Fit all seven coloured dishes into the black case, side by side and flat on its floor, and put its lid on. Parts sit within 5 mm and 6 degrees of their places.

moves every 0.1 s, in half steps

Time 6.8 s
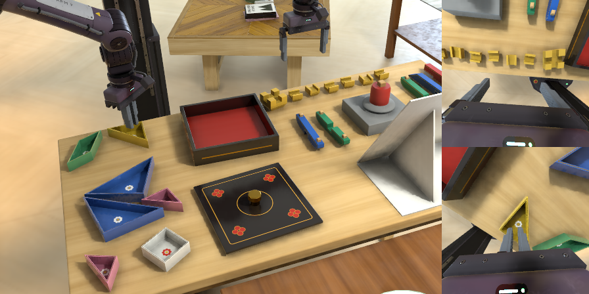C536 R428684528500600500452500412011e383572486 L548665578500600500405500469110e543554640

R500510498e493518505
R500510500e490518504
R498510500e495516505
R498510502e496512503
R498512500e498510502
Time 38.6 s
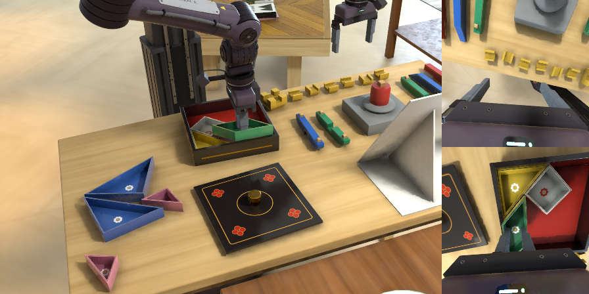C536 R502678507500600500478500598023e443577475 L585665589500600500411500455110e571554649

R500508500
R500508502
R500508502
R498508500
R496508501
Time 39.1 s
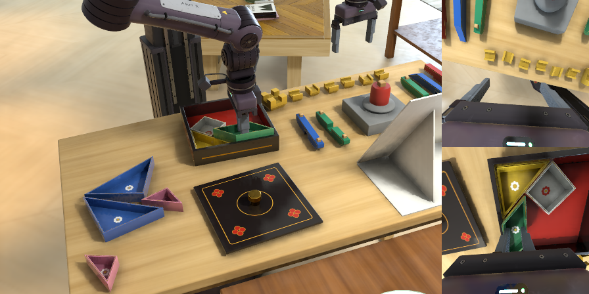C536 R502681507500600500478500598023e444579476 L585665589500600500411500455110e571554649

R496508499
R496510499
R496510499
R496510499
R496510499
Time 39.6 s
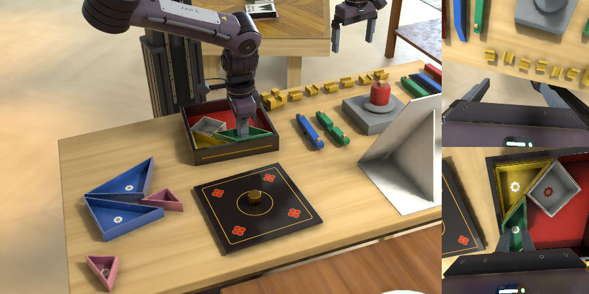C536 R502684507500600500478500598023e443580477 L585665589500600500411500455110e571554649

R496510499
R497510496
R498508498
R500508498
hold
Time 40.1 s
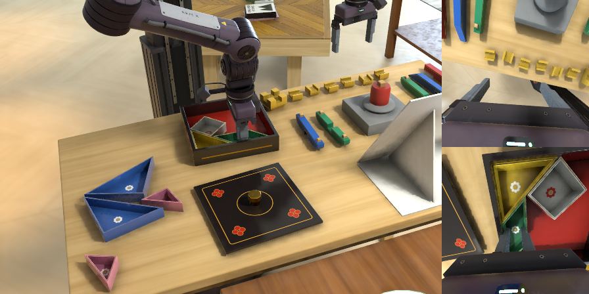C536 R502687507500600501478499598023e443582477 L585665589500600500411500455110e571554649

hold
R498500500500500500490
R498500500500500500490
R498500500500500498490
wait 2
R498500500500500500495
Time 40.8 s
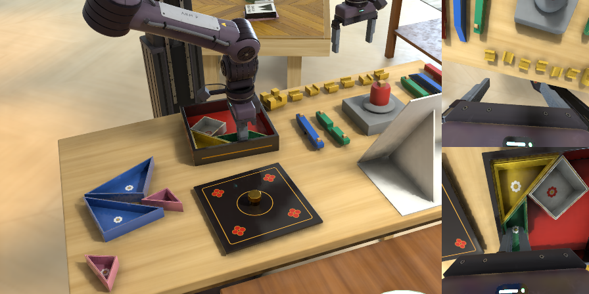C536 R502687507500600500478500598013e443582477 L585665589500600500411500455110e571554649

hold
hold
hold
R498490500e506488497
R496476499
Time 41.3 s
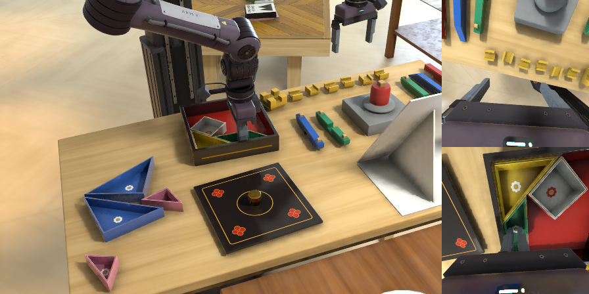C536 R502686506500600500478500598009e444581477 L585665589500600500411500455110e571554649

R491452497
R485434496500498500500
R465440484500492500500
R442458467500486500500
R417478453500480500500
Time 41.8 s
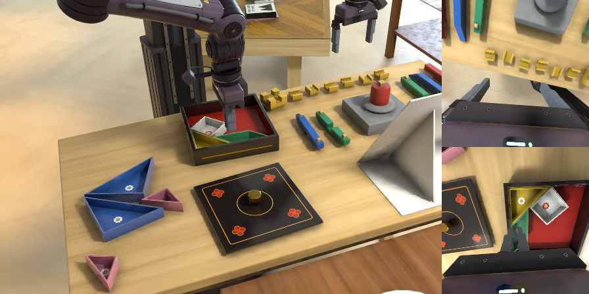C536 R493672501500600500470500596009e434573472 L585665589500600500411500455110e571554649

R397492445500478500532e399466481
R387500442500476500500e393464490
R384504441500476500500
R387502444500476500500
R392500450500474500500
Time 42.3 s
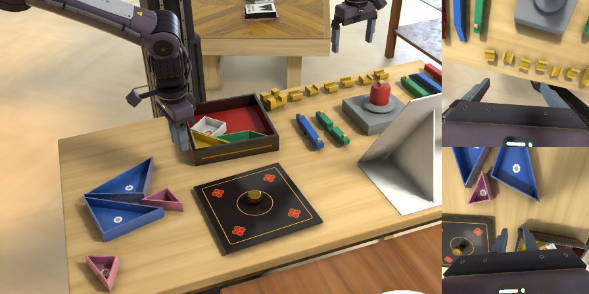C536 R462672485500600500449500586040e403564470 L585665589500600500411500455110e571554649

R396498449500476502500
R400500448500478500500
R411514455500480500500e423496536
R425532464498484500500e446508530
R447542473498488500500
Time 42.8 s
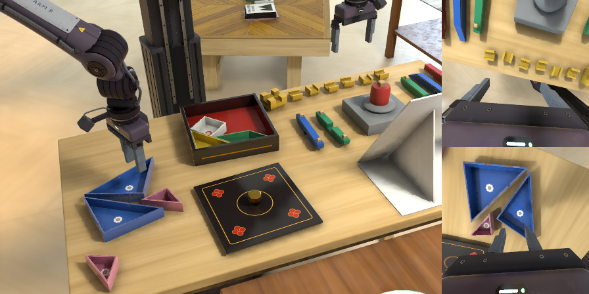C536 R438677473500600500434500575041e380562479 L584665589500600500411500455110e571554649

R464544480500492500500
R480536491500496500500e499522504
R491520497e499520504
R496508501e500510502
Re502502500
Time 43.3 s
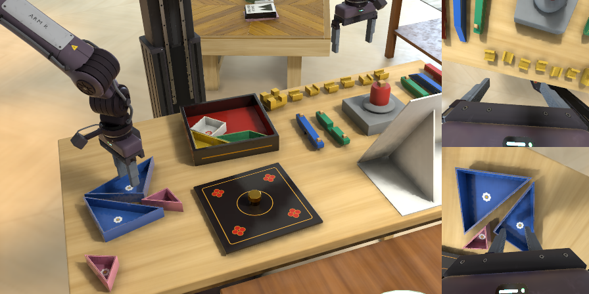C536 R435684471500600500432500574041e379565481 L585665588500600500411500455110e571554649

hold
hold
R500498500500498500500
hold
R498502502500500500500
R499506504
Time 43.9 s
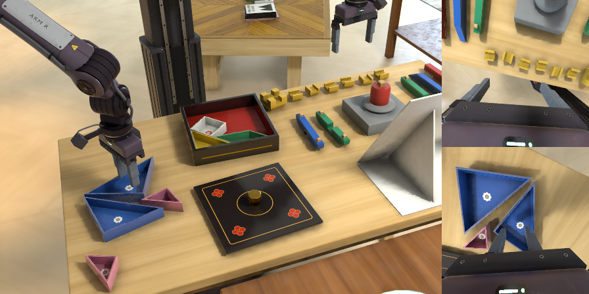C536 R435684471500600500432500573041e379565480 L585665589500600500411500455110e571554649

R499510506500502500500
R499510504
R498510502
R498510500
R498510500
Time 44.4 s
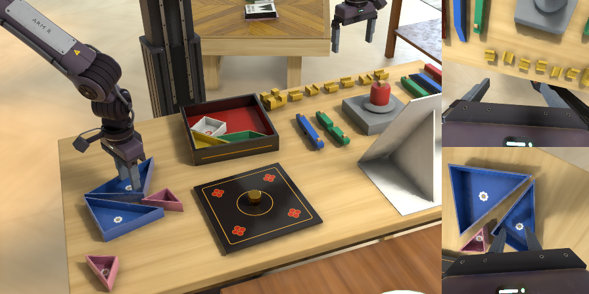C536 R435687471500600500432500574041e380567480 L585665589500600500411500455110e571554649

R498510500
R498510500
R498510500
R500508500500500500525
R500504502
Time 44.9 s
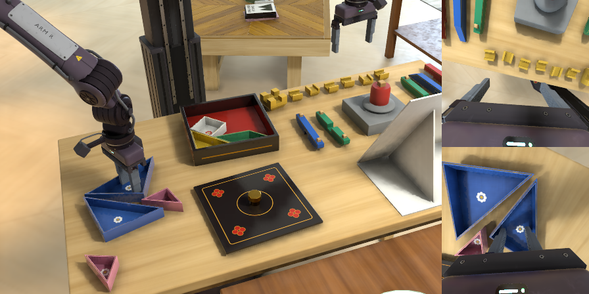C536 R435690471500600500432500574041e381568479 L585665589500600500411500455110e571554649

R500502502
hold
hold
hold
hold
hold
